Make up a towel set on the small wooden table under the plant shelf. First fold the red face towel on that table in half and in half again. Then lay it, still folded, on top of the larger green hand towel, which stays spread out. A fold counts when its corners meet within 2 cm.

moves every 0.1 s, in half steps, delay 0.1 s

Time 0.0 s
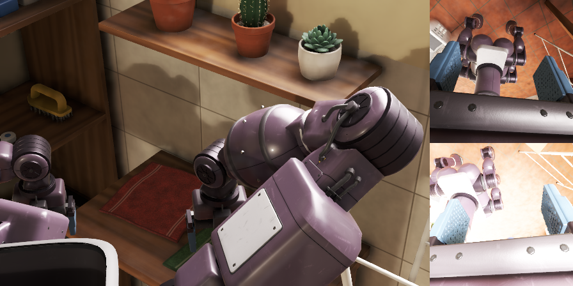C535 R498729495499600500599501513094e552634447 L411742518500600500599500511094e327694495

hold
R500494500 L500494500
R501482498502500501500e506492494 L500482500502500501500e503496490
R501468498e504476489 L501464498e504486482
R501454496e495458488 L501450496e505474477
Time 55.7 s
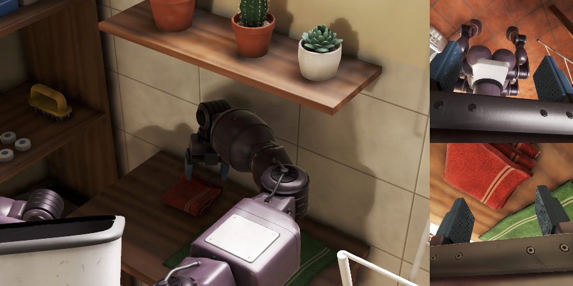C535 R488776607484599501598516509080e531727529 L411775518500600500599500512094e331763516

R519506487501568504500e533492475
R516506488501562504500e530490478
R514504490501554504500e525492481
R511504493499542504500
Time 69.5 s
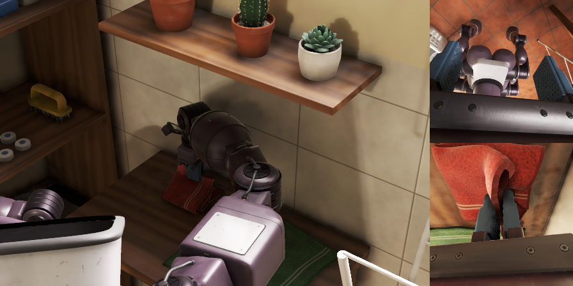C535 R482783616497600501552500585009e518730536 L411775518500600500599500512094e331763516

R501508503500500500504
hold
R500500500
hold
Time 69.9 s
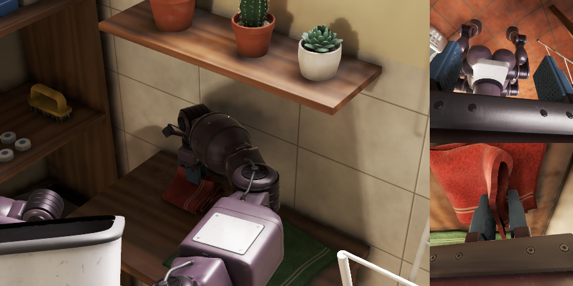C535 R482785616497600501552500585019e517732536 L411775518500600500599500512094e332763516

hold
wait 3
R500500500500500500493
R500500500500500500493
R500500500500500500493
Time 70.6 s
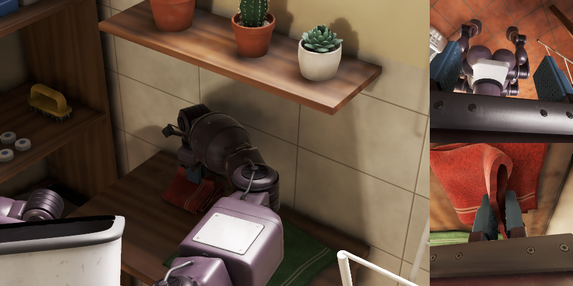C535 R482785616497600501552500585014e517732536 L411775518500600500599500512094e331763516

hold
R500500500500500500495
R500500500500500500495
R501498503503500499495
R504494508506500496500
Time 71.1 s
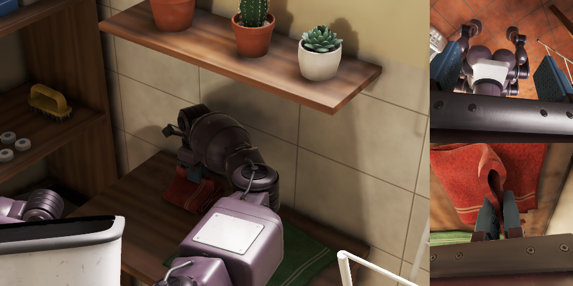C535 R482785616497600501552500585009e517732536 L411775518500600500599500512094e331763516

R508494513511500493500
R512498516513500492500
R513508519513500492500
R511514518513500492500
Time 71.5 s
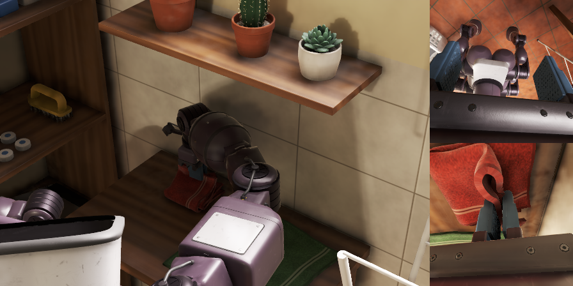C535 R483784619501600508552493585007e517731536 L411775518500600500599500512094e332763516

R506514514510500495500
hold
R501502503503500499500
hold
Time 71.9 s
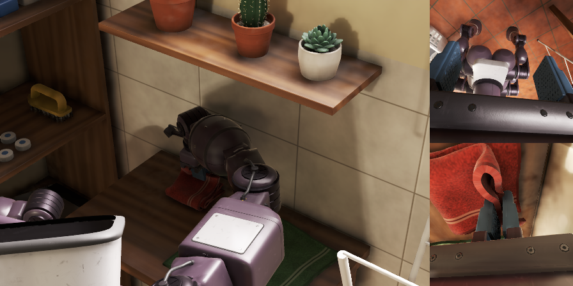C535 R485786621505599514552486584007e517732536 L411775518500600500599500512094e332763516

hold
R498488493
R492478485497500501500
R486474479
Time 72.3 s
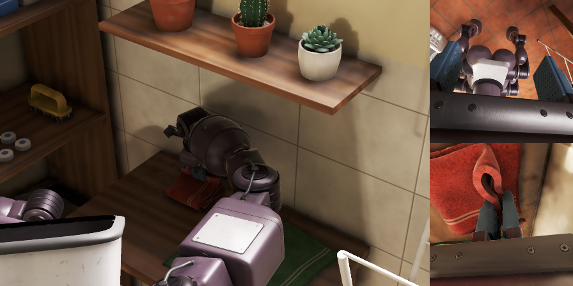C535 R485786621505599514552485584007e518731536 L411775518500600500599500512094e332763516

R485484476497500503500
R486496477495500503500
R491506482495500503500
R497516497
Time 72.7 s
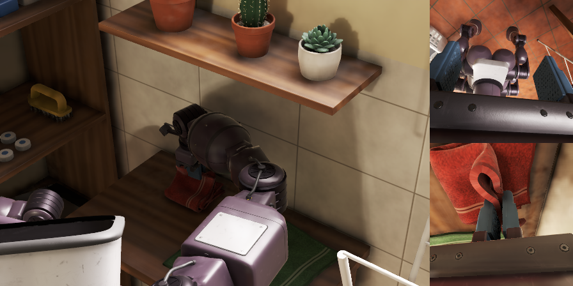C535 R482782616504599512552488585007e521730534 L411775518500600500599500512094e331763516

R507524511
R511526518
R510522516
R505512510500500500500
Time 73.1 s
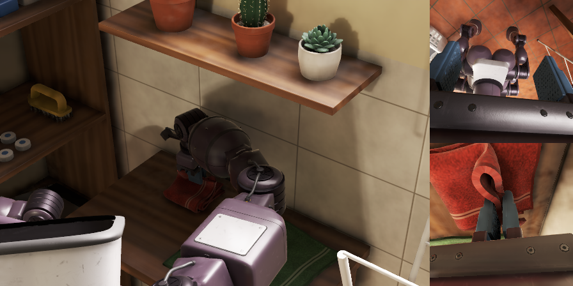C535 R483787617503599511552489585007e519732535 L411775518500600500599500512094e331763516

hold
hold
hold
R496496494492500506500
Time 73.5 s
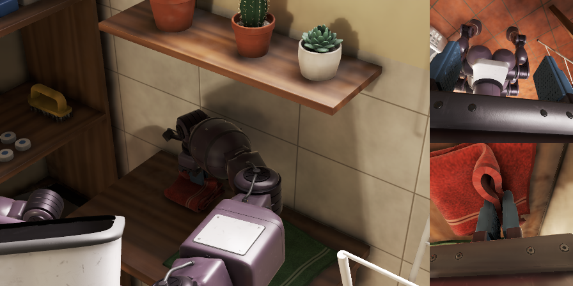C535 R483788619503599510552490585007e518733535 L411775518500600500599500512094e332763516

R494492492484500510500
R496498494481500513500
R498506499481500513529
R502508501487500508500
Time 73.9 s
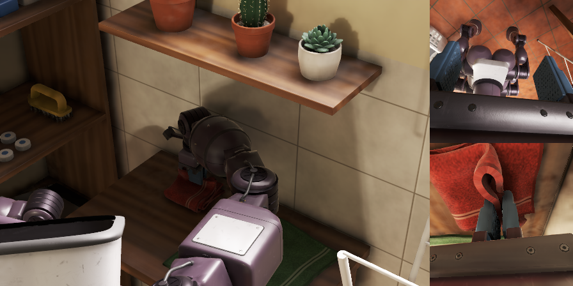C535 R483787618497600502552500585007e516734536 L411775518500600500599500512094e332763516

hold
R500500500
hold
hold
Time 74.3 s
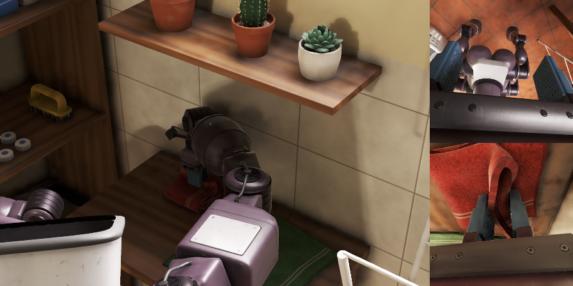C535 R483788618494600496552507585030e513735537 L411775518500600500599500512094e332763516

R500500500
R504486501506500496500e509482497
R505476504511500491500
R503478503511500493500
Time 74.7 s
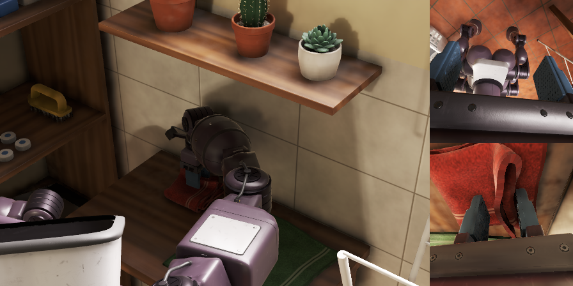C535 R483788618495600497552505585036e513734537 L411775518500600500599500512094e332763516

hold
hold
hold
hold
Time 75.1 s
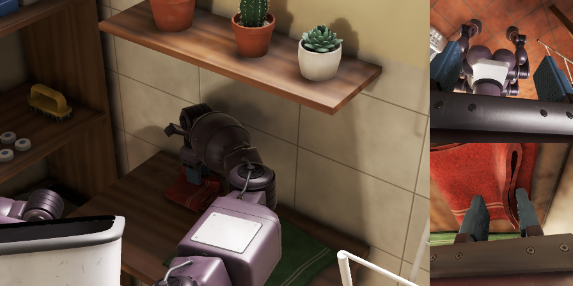C535 R483786618498600502552500585036e515732537 L411775518500600500599500512094e331763516

hold
hold
R500502500500500500520
hold
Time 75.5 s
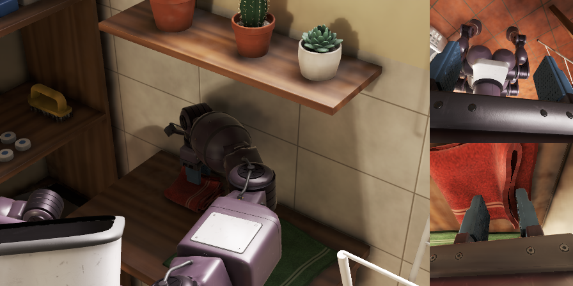C535 R483785618498600502552500585036e515732537 L411775518500600500599500512094e331763516

hold
hold
hold
hold
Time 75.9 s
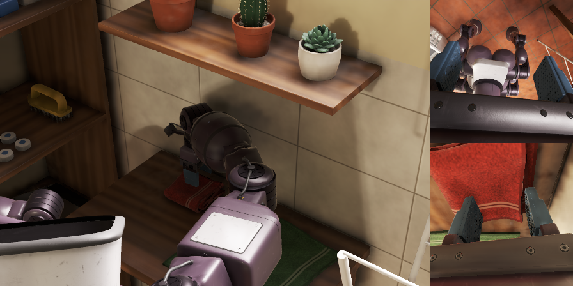C535 R483785618498600502552500585056e515731536 L411775518500600500599500512094e331763516

R500494500
R500482500
R500478500
hold
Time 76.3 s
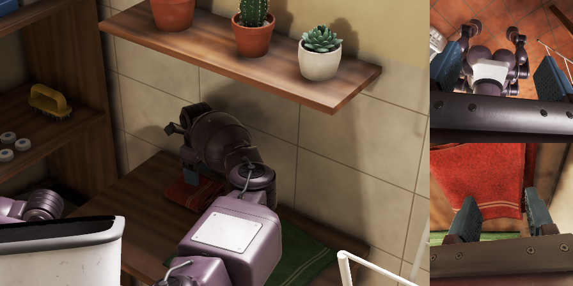C535 R483784618498600502552500585056e515731536 L411775518500600500599500512094e331763516

hold
hold
hold
R502494494499516502514
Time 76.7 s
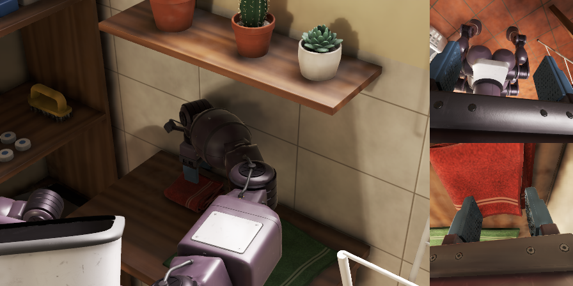C535 R483782618498600502552500585056e515730536 L411775518500600500599500512094e331763516

R506492487499534504500
R509490480498552508500
R508488475497562510500
R510486476497568510500
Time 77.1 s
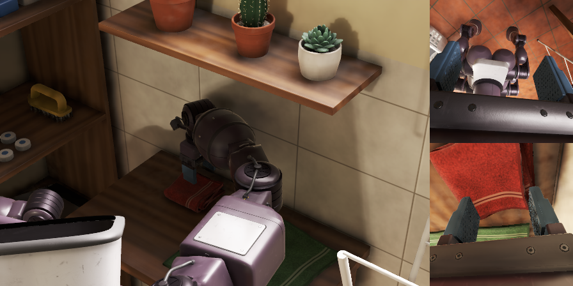C535 R484781616495600502569502573071e519730535 L411775518500600500599500512094e331763516

R509488478498570508510e538488481
R509490480498570508500e535486482
R510494482497570510500e533490481
R511496487499570510500
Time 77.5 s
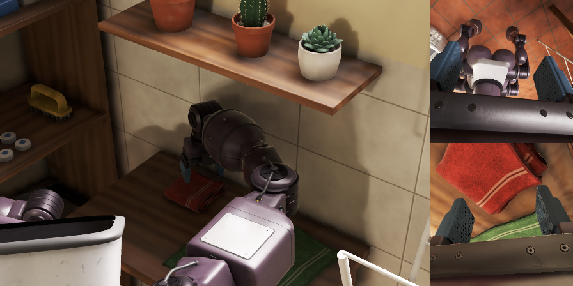C535 R486778611490599503595508531080e527728531 L411775518500600500599500512094e332763516

R512496489499570510500
R510498489497570510500
R512500489497568510500
R511498493498562508500
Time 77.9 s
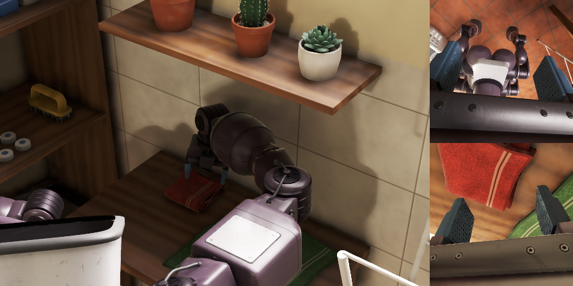C535 R488777609486599507597515482080e533727527 L411775518500600500599500512094e332763516

R511498493498554508500
R506500494498542506500e514490490
R506500496499530504500
R503498499499516502500
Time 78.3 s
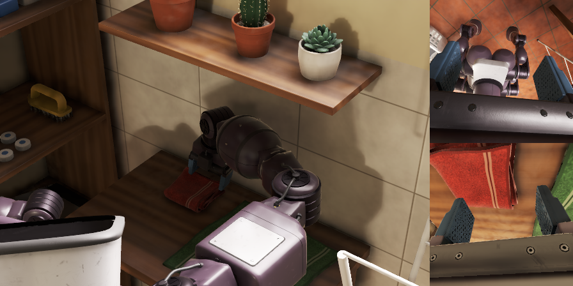C535 R490777607484598511582519446080e537727525 L411775518500600500599500512094e332763516

hold
hold
hold
R497516497500494500462
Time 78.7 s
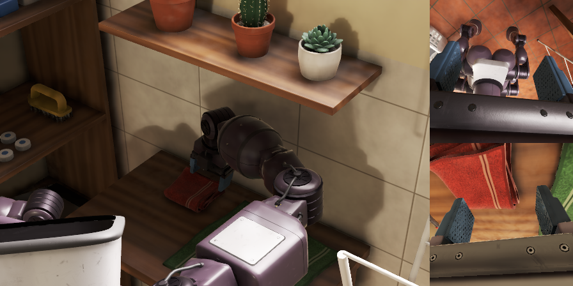C535 R491777607484598512578520440080e537726524 L411775518500600500599500512094e332763516

R493534496500488500500
R492548493500486500500
R493548496500486500500
R496546494
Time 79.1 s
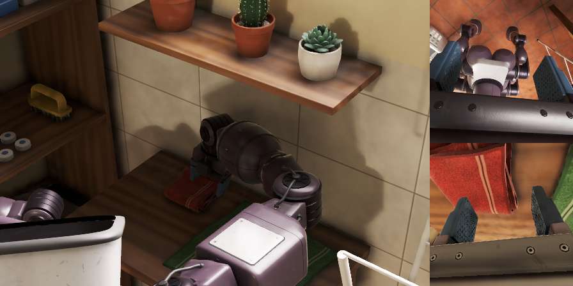C535 R490783606484598511582520446064e537729524 L411775518500600500599500512094e332764516

R499544497
R500538500
R500530500
hold
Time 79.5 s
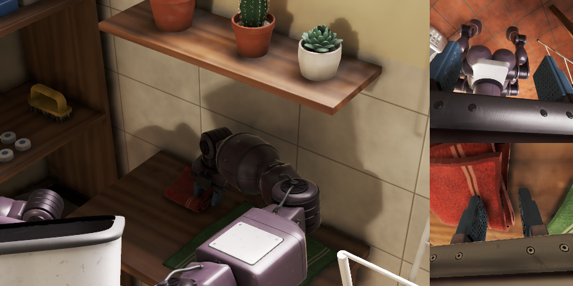C535 R489792605483598510583520448042e536733525 L411775518500600500599500512094e332763516

R500506500
hold
hold
hold
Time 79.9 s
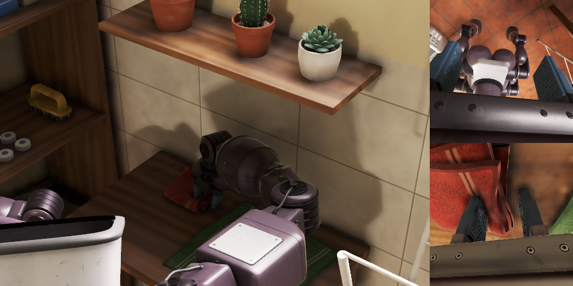C535 R489794605483598511583520448042e536734525 L411775518500600500599500512094e332763516

R500502500503500505486
R499504502504500508473
R497502503504500506500
R490500505
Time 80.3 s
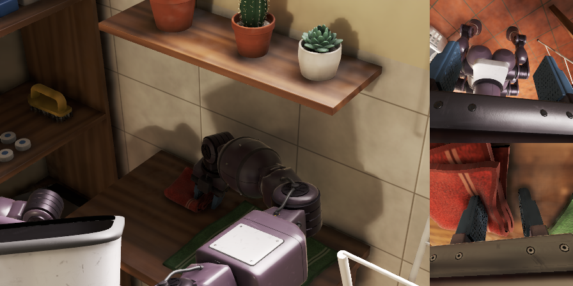C535 R489794606480597512583523449042e537734524 L411775518500600500599500512094e332764516

R487500506
R490500505
R495500503
hold
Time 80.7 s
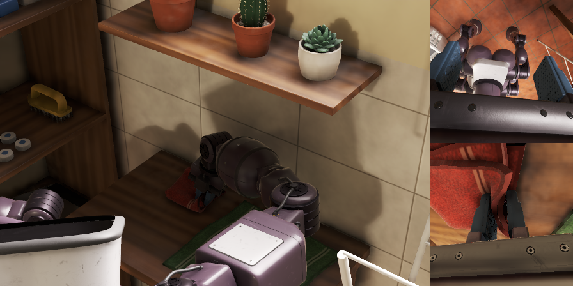C535 R487793607479597513582525449016e536735525 L411775518500600500599500512094e332763516

hold
R499502502500498500492
R499502502500498500492
R500502500498500499492
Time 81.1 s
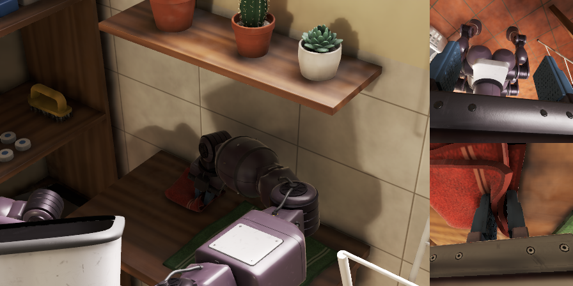C535 R487793607479597513583525449016e536735525 L411775518500600500599500512094e332763516

R500502500
R500504500500500500494
R500504500500500500494
hold
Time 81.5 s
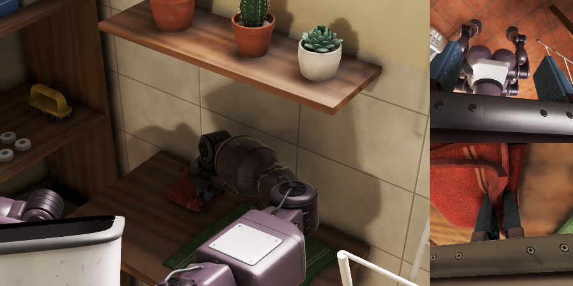C535 R486793607479597513583525450008e536735525 L411775518500600500599500512094e332763516

hold
R501492498499502497500
R499480496499506497500e500482500
R497476495499508497500e503478499
R494476492499508497500
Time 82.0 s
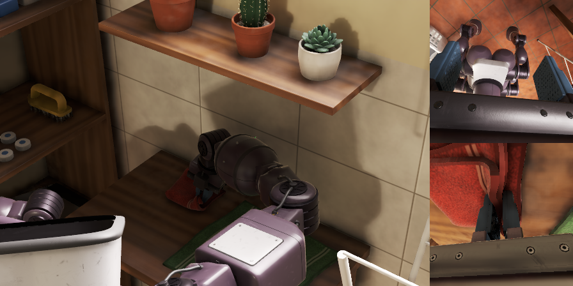C535 R486791607480597513582523448008e536733525 L411775518500600500599500512094e332763516

R495490490497508497500
R494500492497510497500
R496510492497508497500
R497516495499506497500
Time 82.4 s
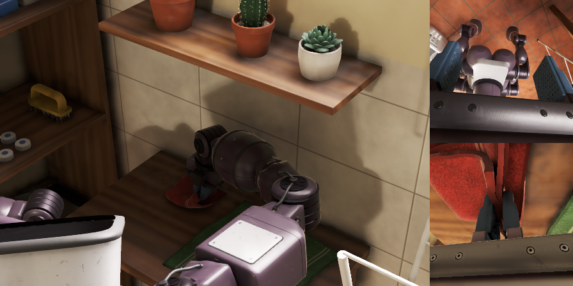C535 R485789605483598513579521443008e536731525 L411775518500600500599500512094e332763516

R499516497498504499500
hold
hold
hold
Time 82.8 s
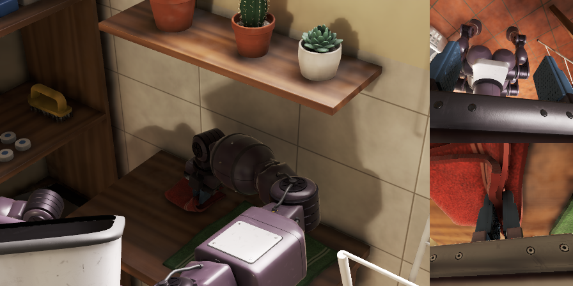C535 R485791604484598512578520440008e536732525 L411775518500600500599500512094e332763516

hold
R495484503503502503500
R492462504506502506500
R490452505508502509500
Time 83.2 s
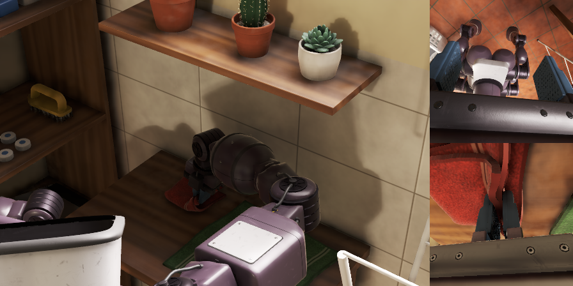C535 R485790604484598513577521440008e536732525 L411775518500600500599500512094e332763516

R489462503506502508500
R490478499503506505500
R492490493501510503500
R495498488501514503500
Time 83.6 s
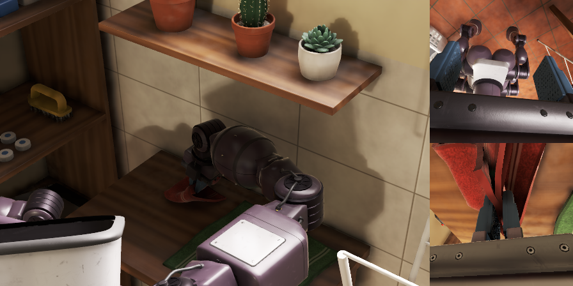C535 R483782605479596517575527439008e538729524 L411775518500600500599500512094e331763516

R497502489501514503500
R500504494500508500500
R501502498
hold
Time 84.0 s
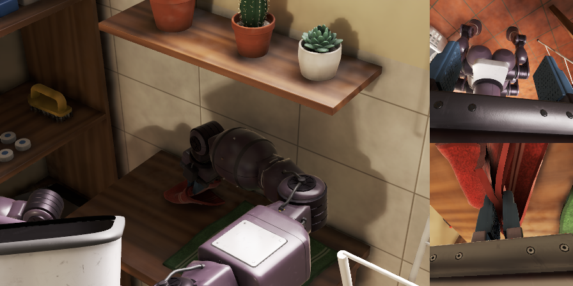C535 R482782603480596519570528434008e539729522 L411775518500600500599500512094e331763516

hold
hold
R499506496498502499500
R499514489
R499522485497504497500
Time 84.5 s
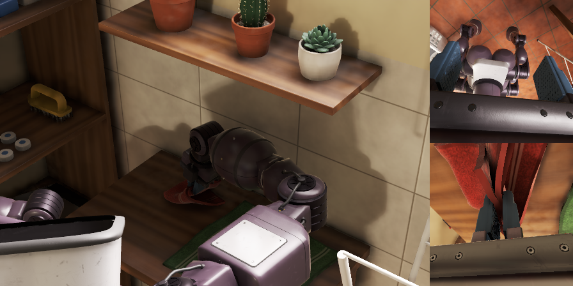C535 R482782603480596519570527434008e539729522 L411775518500600500599500512094e332763516

R499526483497506497500
R500526481495506496500
R500526481496506494500e500498500
R499522483496504494500
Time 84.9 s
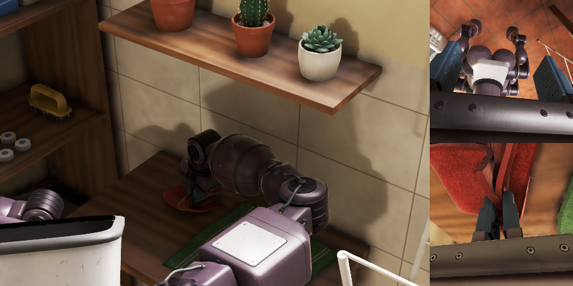C535 R482787599483597517568524431008e540730522 L411775518500600500599500512094e332763516

R498518487495502496500
hold
hold
R500500500
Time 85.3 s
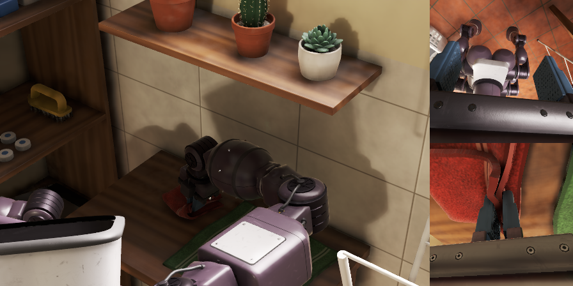C535 R482791596486598515568520429008e540730522 L411775518500600500599500512094e331763516

hold
R501502498500500500516
R501504498
R503504497501500498532
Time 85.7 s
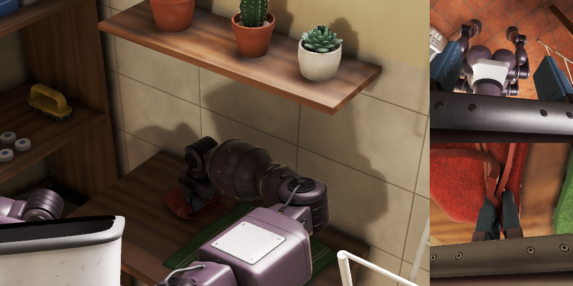C535 R482791596486598515568520429008e540730522 L411775518500600500599500512094e331763516

R506502496
R507500492498500499529
R509498490
R509498490500500500507
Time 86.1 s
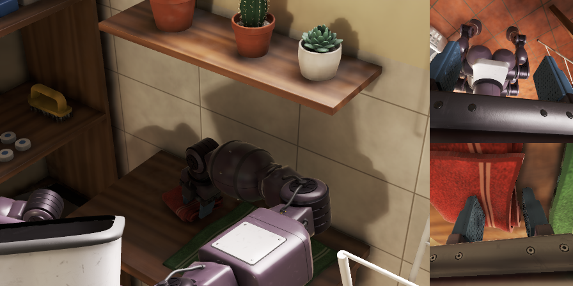C535 R483791595486598514568520429050e541730521 L411775518500600500599500512094e331763516

R506500494
R501498496
R500482500
R501464503498502499519
